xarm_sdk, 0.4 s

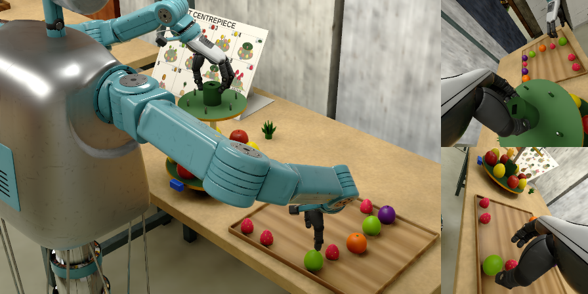R 306 -496 967, 0 0 -100, 68 73 0, 63, tips 15 8 124, 21 86 125, 4 86 125. L 441 -56 1140, -1 -1 -100, -46 89 -1, 40, tips 15 -18 124, 20 -72 125, 3 -73 125. Base. Camera -697 -1176 1897, 62 60 -51, 69 -73 -2
right.set_servo_cartesian([306.2, -495.6, 966.5, 179.9, -0.1, 137.1])
right.set_gripper_position(556)
right.move_thumb(15.0, 7.8, 124.2)
right.move_index(21.2, 85.6, 125.2)
right.move_middle(3.8, 85.6, 124.8)
left.set_servo_cartesian([441.0, -56.1, 1139.6, -179.7, -0.5, -152.4])
left.set_gripper_position(351)
left.move_thumb(14.5, -17.6, 124.3)
left.move_index(20.5, -72.0, 125.2)
left.move_middle(3.2, -72.6, 125.1)
base.move(0.0, 0.0, 0.0)

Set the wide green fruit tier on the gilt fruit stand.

right.set_servo_cartesian([306.1, -495.4, 966.8, 179.9, -0.1, 137.1])
right.set_gripper_position(559)
right.move_thumb(15.2, 8.0, 124.2)
right.move_index(21.2, 85.8, 125.2)
right.move_middle(3.9, 85.8, 124.9)
left.set_servo_cartesian([440.9, -56.4, 1132.8, -179.7, -0.5, -151.9])
left.set_gripper_position(223)
left.move_thumb(16.6, -49.6, 115.4)
left.move_index(20.1, -50.8, 119.0)
left.move_middle(4.1, -61.2, 121.8)
base.move(0.0, 0.1, 0.0)
